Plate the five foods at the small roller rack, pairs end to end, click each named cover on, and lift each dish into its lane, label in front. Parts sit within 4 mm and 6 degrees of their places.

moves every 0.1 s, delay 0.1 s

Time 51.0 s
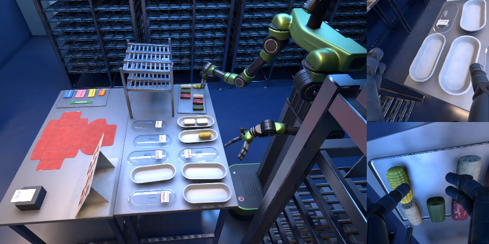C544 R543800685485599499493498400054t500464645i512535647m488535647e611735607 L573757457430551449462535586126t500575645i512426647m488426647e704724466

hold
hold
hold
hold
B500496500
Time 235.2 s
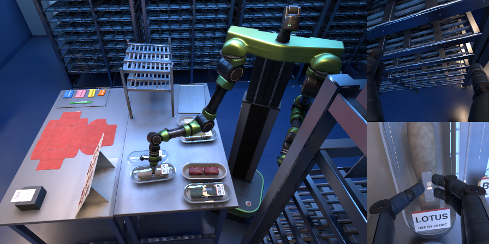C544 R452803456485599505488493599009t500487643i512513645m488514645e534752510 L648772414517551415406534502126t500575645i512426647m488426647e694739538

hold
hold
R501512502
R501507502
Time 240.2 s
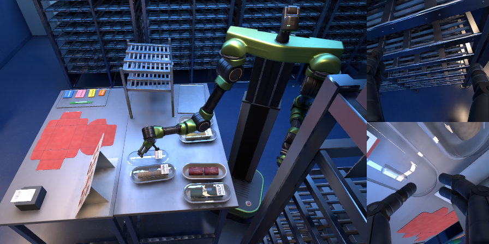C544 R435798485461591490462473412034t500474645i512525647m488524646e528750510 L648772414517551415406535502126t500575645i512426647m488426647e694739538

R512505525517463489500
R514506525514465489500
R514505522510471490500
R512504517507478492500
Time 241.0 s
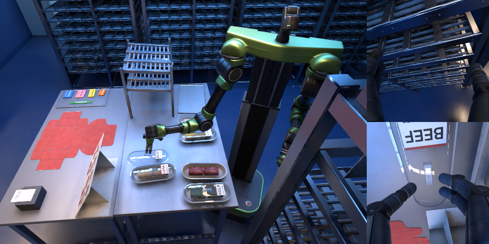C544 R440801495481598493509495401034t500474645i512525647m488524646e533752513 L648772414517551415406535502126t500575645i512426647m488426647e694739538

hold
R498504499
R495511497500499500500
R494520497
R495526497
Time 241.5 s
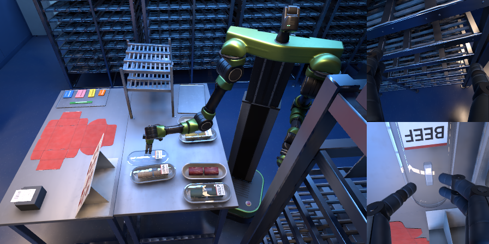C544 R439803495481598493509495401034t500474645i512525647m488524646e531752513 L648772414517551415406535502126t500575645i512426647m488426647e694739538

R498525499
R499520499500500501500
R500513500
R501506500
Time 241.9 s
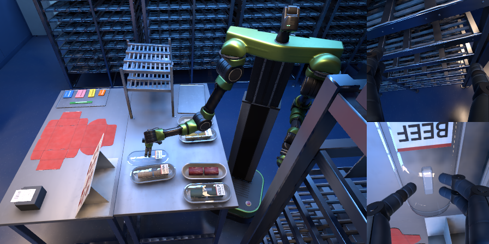C544 R438811494481598493510495401034t500474645i512525647m488524646e531751512 L648772414517551415406535502126t500575645i512426647m488426647e694739538

hold
Rt500504500i500495500m500496500
Rt500511500i500487500m500488500
Rt500511500
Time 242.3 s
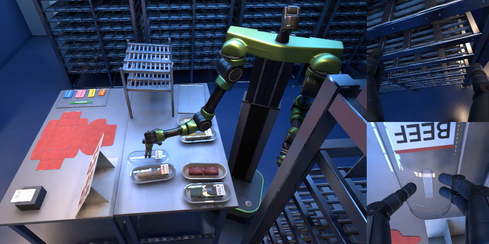C544 R438812494481598493510495401027t500477645i512521647m488521647e531751512 L648772414517551415406535502126t500575645i512426647m488426647e694739538

Rt500511500i500494499m500490500
Rt500502500i500495499
Rt500510496i500491497m500493497
Rt500520489i500482492m500484492
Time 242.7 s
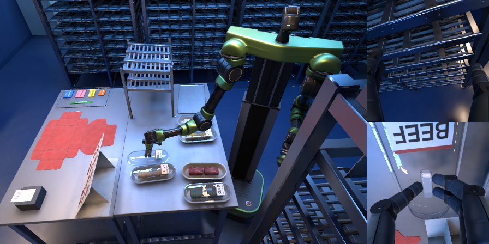C544 R438812494481598493510495401011t500485645i512513646m488513646e531751512 L648772414517551415406535502126t500575645i512426647m488426647e694739538

Rt500525486i500479490m500480490
Rt500518490i500485493m500485493
Rt500515493i500487495m500488495
Rt500516492i500486494m500487494
Rt500518491i500485494m500486493
Rt500519491m500485493
hold
Rt500520490i500484493m500484493
R501495501
R501487501
R501473500
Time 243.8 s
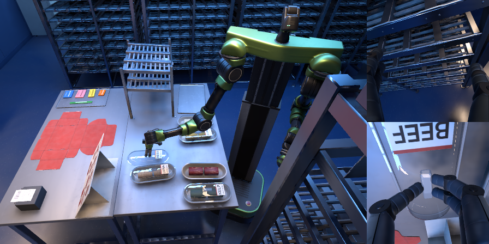C544 R438811494481598493510495401010t500485644i512512646m488513646e531751512 L648772414517551415406535502126t500575645i512426647m488426647e694739538

R502458500500499500500
R508448496500496500500
R519446491500492500500
R533454484500487500500t500522489i500481492m500481491
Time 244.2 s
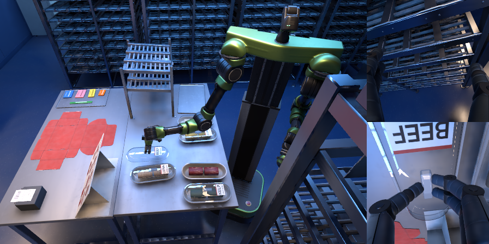C544 R440796493481598492513495401010t500485644i512512646m488513646e532752513 L648772414517551415406535502126t500575645i512426647m488426647e694739538

R546468478500482500500t500525487i500479491m500479490
R554481473500479500500t500528484i500477489m500477488
R557491472500477500500
R558496471500477500500t500527485
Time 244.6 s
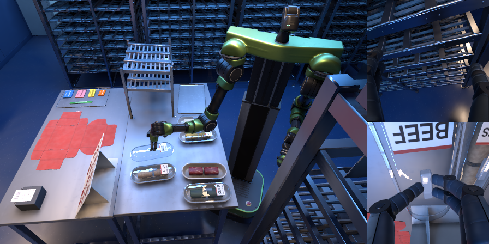C544 R453788486482598489531495405010t500486644i512512646m488513646e544756515 L648772414517551415406535502126t500575645i512426647m488426647e694739538

R558498471500477500500
R558499471500477499500
R558499471500476499500
R558499471500476499500
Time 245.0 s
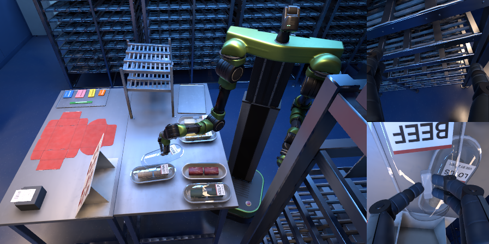C544 R472788476485598486555496416009t500486643i512512646m488513646e557758520 L648772414517551415406535502126t500575645i512426647m488426647e694739538

R558499471500476500500
R558499471499476500500
R558499471499476499500
R556499471499477499500
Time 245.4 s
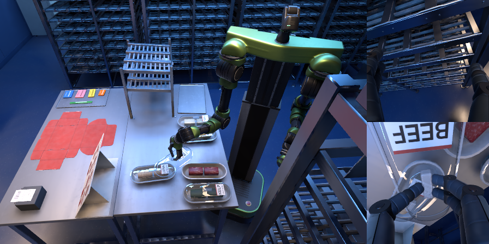C544 R491788466490598483575496434009t500486643i512512646m488513646e565759526 L648772414517551415406535502126t500575645i512426647m488426647e694739538

R554499472500478499500
R547499476500481499500
R537499481500485499500
R524499488499490499500
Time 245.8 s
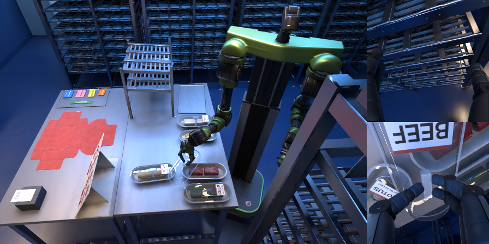C544 R508787457495598481588496454009t500486643i512512646m488513646e567759531 L648772414517551415406534502126t500575645i512426647m488426647e694739538

R513500494t500525487i500478489m500478489
Rt500519491i500483492m500482491
Rt500518492i500483493m500483492
hold
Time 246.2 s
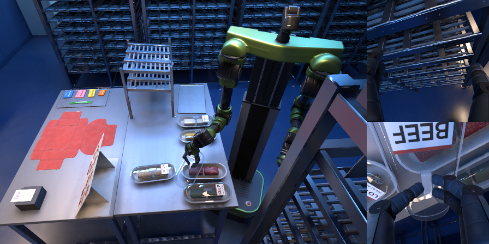C544 R512788455496598480591495459010t500486644i512512646m488513646e568759532 L648772414517551415406534502126t500575645i512426647m488426647e694739538

hold
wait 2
R499500500
hold
hold
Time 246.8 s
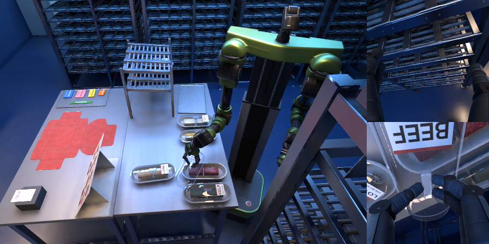C544 R512788455497598480591495459010t500485644i512512646m488513646e568759532 L648772414517551415406534502126t500575645i512426647m488426647e694739538

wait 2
R500497501 L500498501
R500492501e500493500 L500493501e500493500
R500484500e500485500 L500485501e500485500
R500476500e500477500 L500476500e500477500
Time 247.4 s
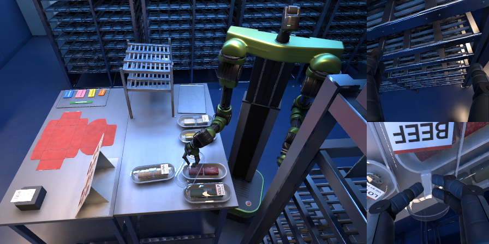C544 R512785455497598480591495459010t500485644i512512646m488512646e568757531 L648770414517551415406534502126t500575645i512426647m488426647e694737538

R501469500e499473499 L501469500e499473500
R501466501e499472499 L501466500e499472500
R500467501e499472499 L500467501e500472500
R500470501e500472500 L500470501e500472500
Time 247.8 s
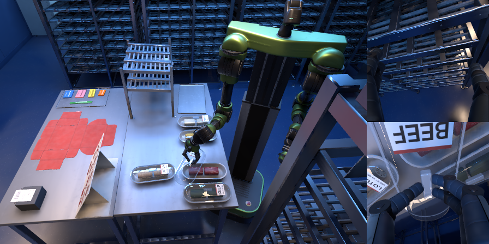C544 R512777455497598480591495459010t500485644i512512646m488513646e567748531 L648761414517551415406535502126t500575645i512426647m488426647e694729538

R500471501e500472500 L500471501e500472500
R501473500e500472500 L500473500e500472500
R501473500e500472500 L500473500e500472500
R500472500e500472500 L500472500e500472500
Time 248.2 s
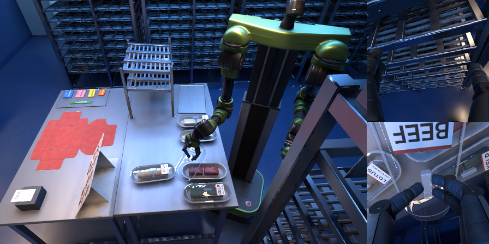C544 R512767455497598480591495459010t500485644i512512646m488512646e567739531 L648752414517551415406534502126t500575645i512426647m488426647e694720538

R500472501e500472500 L501472501e500472500
R500476501e501472501 L501476501e500472501
R500483501e501476502 L501483501e500476501
hold
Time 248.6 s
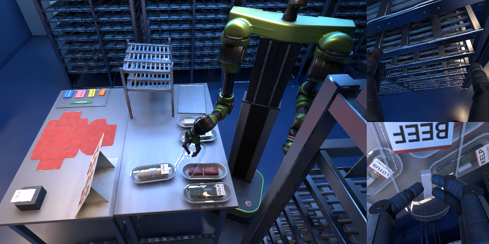C544 R512759455497598480591495459010t500485644i512512646m488513646e567730531 L648744414517551415406534502126t500575645i512426647m488426647e694711538

hold
hold
hold
hold
B500502496
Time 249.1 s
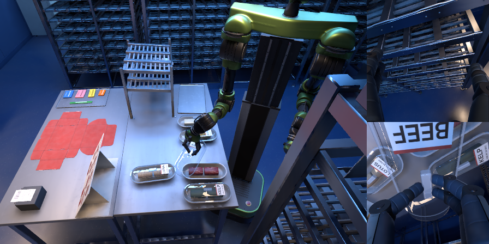C544 R512758455497598480591495459010t500485644i512512646m488513646e568728532 L648742414517551415406535502126t500575645i512426647m488426647e694709538

B499505489
B499509479
B498513470
Rt500518493 L502500500 B498516462
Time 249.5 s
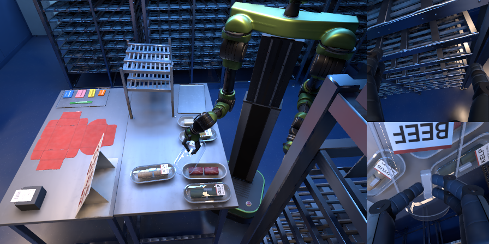C544 R511758460496598480589495454010t500485644i512512646m488512646e572728534 L644742412512550415406535507126t500575645i512426647m488426647e698709533

B497520455
B497523447
B497526440
B498528434
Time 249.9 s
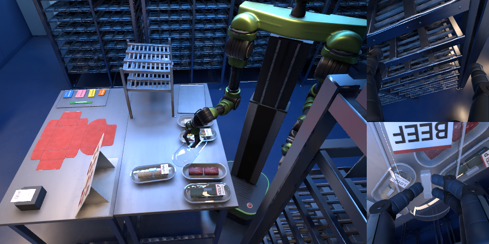C544 R512758476493598481581495441010t500485644i512512646m488512646e583728539 L636742408499550414409535521126t500575645i512426647m488426647e708709519

Rt500517493i500485493m500484493 B497531429
B497533425
Rt500516493m500485493 B497534421
B497535419
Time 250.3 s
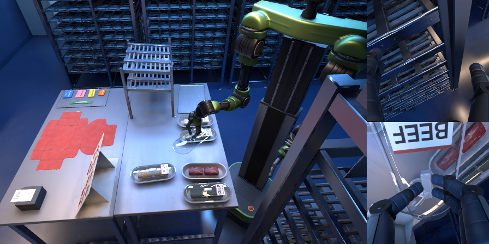C544 R516758495489598483568495427010t500485644i512512646m488512646e600728544 L625742404482551416414535539126t500575645i512426647m488426647e718709496

B497536418
B497536418
B497535418
B497534420
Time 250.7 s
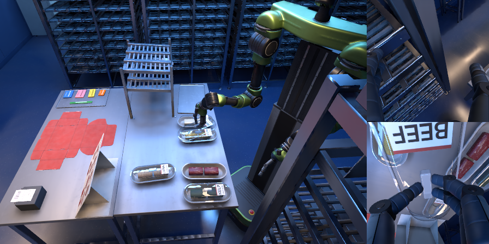C544 R527757517485598486548495412010t500485644i512512646m488512646e620728544 L610742402462551423427534558126t500575645i512426647m488426647e722709468

B497533423
B497532427
B497530431
B497527437
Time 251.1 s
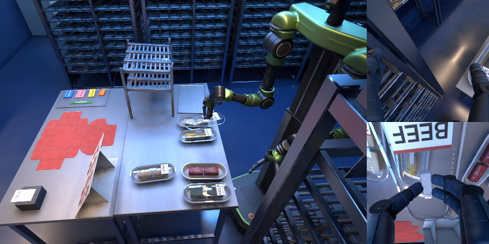C544 R543757536482598490524495403010t500485644i512512646m488512646e638728540 L594742404444551435444534575126t500575645i512426647m488426647e720709444

B497524443
B497522450
B498519458
B498515466
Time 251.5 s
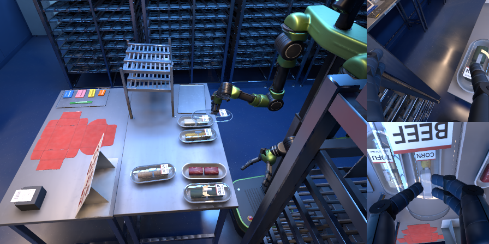C544 R554757545481598493510495401010t500485644i512512646m488512646e649728535 L586742407435551443455534582126t500575645i512426647m488426647e716709427

B499511474
R500500501 B499507483
hold
hold
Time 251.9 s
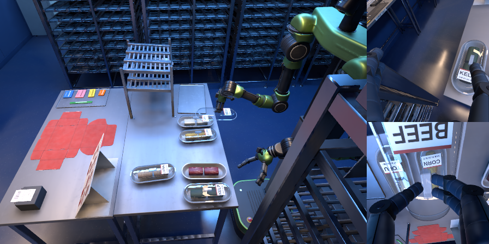C544 R559757548480598494503495400010t500485644i512512646m488512646e653728532 L582742409431551448461534585126t500575645i512426647m488426647e714709421

hold
hold
hold
hold
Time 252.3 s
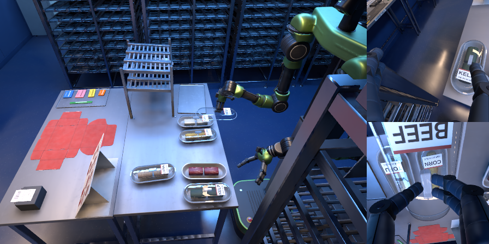C544 R559758549480598494503495400010t500485644i512512646m488512646e653728533 L582742409431551448460535585126t500575645i512426647m488426647e714709422

R499502491
R496506482
R492512467
R488516455499500500500
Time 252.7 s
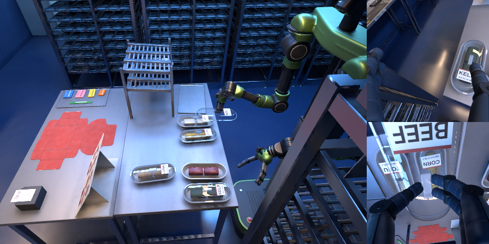C544 R558759546480598494503495400010t500485644i512512646m488512646e652728533 L582742409431551448460534585126t500575645i512426647m488426647e714709422

R486520445
R484522440t500519491i500483492m500483491
R484522438499500500500t500522489i500481491m500481490
R484523437498500500500t500524488i500479490m500479489
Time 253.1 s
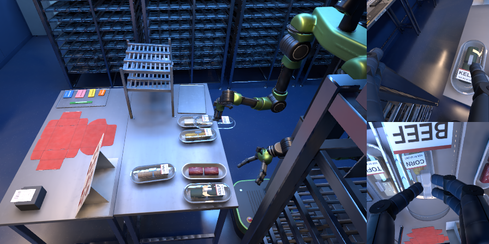C544 R554765528480598494503495400010t500485644i512512646m488512645e646729532 L582742409431551448460534585126t500575645i512426647m488426647e714709422

R484523436t500524487i500479489m500478489
R484523436t500525487i500478489
R483522436498500500500
R484522437m500478488
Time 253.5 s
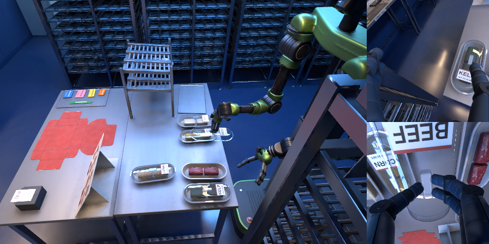C544 R548773507480598493503494400010t500485644i512512646m488512645e636728528 L582742409431551448460534585126t500575645i512426647m488426647e714709421

R484522437498500500500
R484522437
R484522437
R484522438498500500500
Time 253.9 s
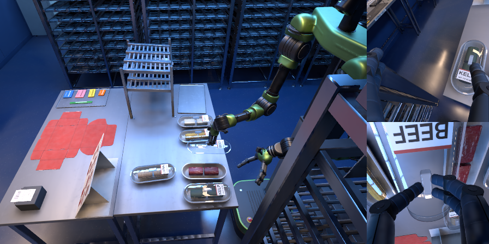C544 R542781487481598492503493400010t500485644i512512646m488512645e625725518 L582742409431551448460534585126t500575645i512426647m488426647e714709421

R485521440
R486520444
R489516454
R492511466
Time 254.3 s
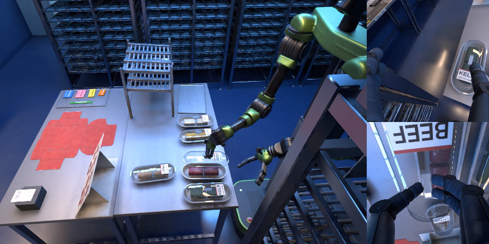C544 R537788467481598491503492400010t500485644i512512646m488512645e614719506 L582742409431551448460534585126t500575645i512426647m488426647e714709421

R496506480
hold
Rt500523489i500479490m500479490
Rt500517492i500484492m500484492
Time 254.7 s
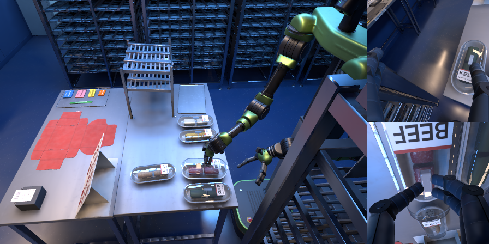C544 R535791460481598491503491400010t500485644i512512646m488512645e611716502 L582742409431551448460534585126t500575645i512426647m488426647e714709421

Rt500517493i500484493m500484493
R500499501499500500500
hold
R501499501
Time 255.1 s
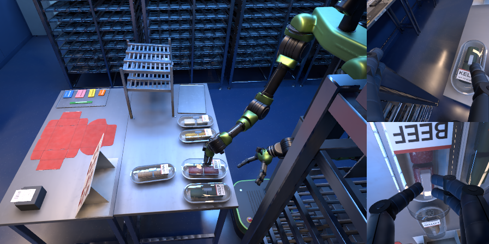C544 R535790460481598490503491400010t500485644i512512646m488512645e611716502 L582742409431551448460534585126t500575645i512426647m488426647e714709422

hold
R502502501501500500500
R501507501502500500500
R501514501503500500500
R500521501504501500500
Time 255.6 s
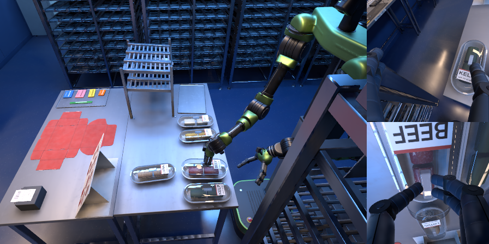C544 R535792460481598491503492400010t500485644i512512646m488512645e610715501 L582742409431551448460534585126t500575645i512426647m488426647e714709422

R501524501
R501521501t500519491i500484492m500483492
R502515501t500522490i500481491m500481491
Rt500525487i500479489m500479489
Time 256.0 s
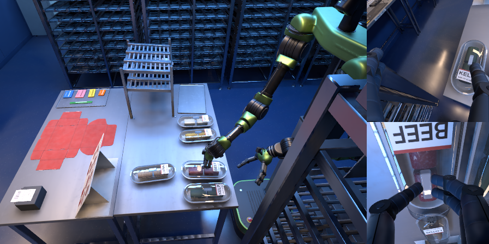C544 R535800461481598495502495400010t500485644i512512646m488512645e607713498 L582742409431551448460534585126t500575645i512426647m488426647e714709422

R501503501500500500500t500520491i500483492m500483492
R501500501t500518492i500485493m500484493
Ri500484493
hold
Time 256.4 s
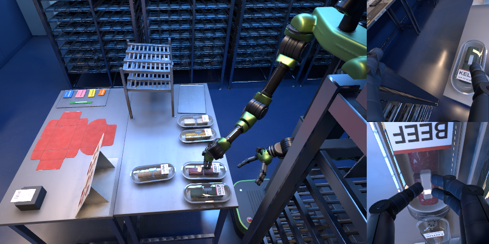C544 R535801461481598495502495400010t500485644i512512646m488512645e606712498 L582742409431551448460534585126t500575645i512426647m488426647e714709422

hold
R500502501
R500506501
R500509500
R500510500500500499500
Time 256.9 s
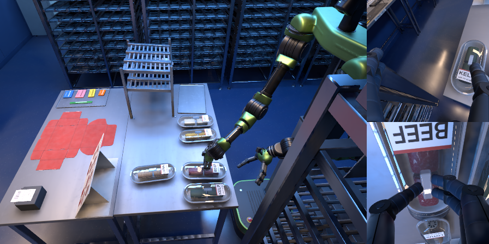C544 R535802461481598495502495400010t500485644i512512646m488512645e605711497 L582742409431551448460534585126t500575645i512426647m488426647e714709422

R501510500
R501512501t500522490i500482492m500482491
R501515501500500500500t500525487i500480490m500480489
R501517501t500529483i500478489m500479489
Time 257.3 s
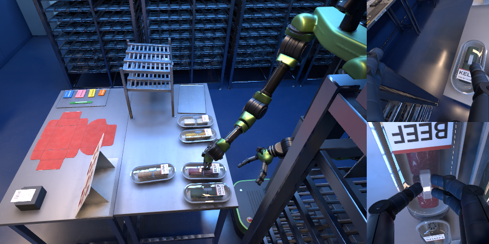C544 R535803460481598495501495400010t500484644i512511645m488511645e603709495 L583742409431550448460534585126t500575645i512426647m488426647e714709422

Rm500479490
hold
R501511502
R501506502
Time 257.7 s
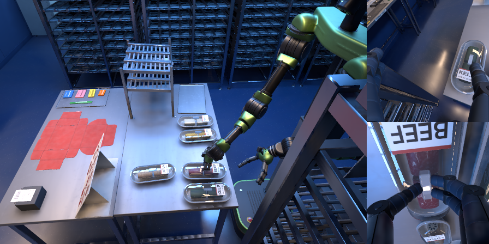C544 R535803460481598495501495400010t500484643i512511644m488511644e603708495 L583742409431550448460534585126t500575645i512426647m488426647e714709422

R501502502
R501498502
R501496501
R501494501
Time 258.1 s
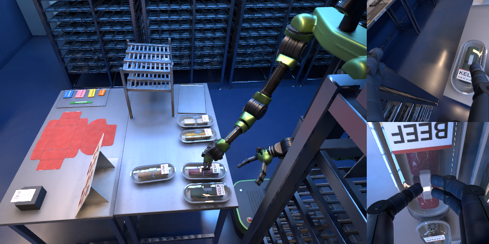C544 R535803460482598495502495400010t500485643i512511644m488511645e605711497 L582742409431551448460534585126t500575645i512426647m488426647e714709422

hold
Rt500526487i500480491m500481491
Rt500528485i500477489m500478489
Ri500476488
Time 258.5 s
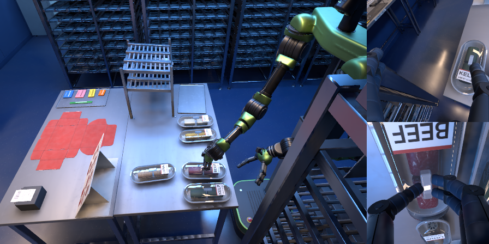C544 R535802460482598495502495400010t500485643i512512645m488512645e605711497 L582742409431551448460534585126t500575645i512426647m488426647e714709421

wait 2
R500491501
R501484501
R501474501
R502465502
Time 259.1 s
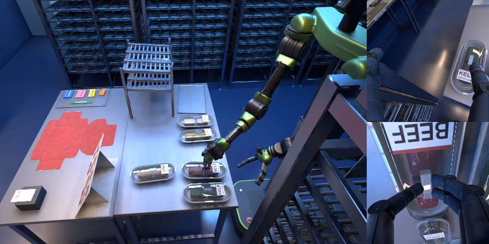C544 R534800460482598495502495400010t500485643i512512645m488512645e607713498 L582742409431551448460534585126t500575645i512426647m488426647e714709422

R502454506
R503447513
R506448526
R508454538500500501500
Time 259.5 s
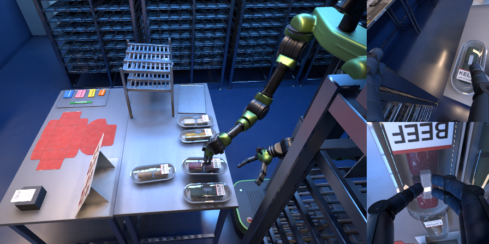C544 R535786462482598495502495400009t500485643i512512645m488512645e612717504 L582742409431551448460534585126t500575645i512426647m488426647e714709422

R509465549
R510474553
R509482550
R509487543
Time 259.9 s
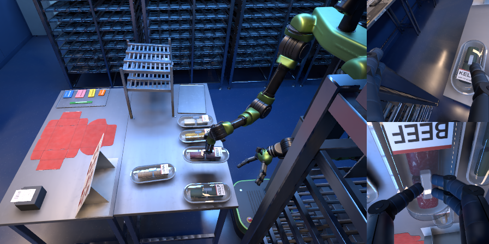C544 R537775477481598494502495400009t500485643i512512645m488512645e620723514 L582742409431551448460534585126t500575645i512426647m488426647e714709422

R507491532
R505493523
R503495514
hold
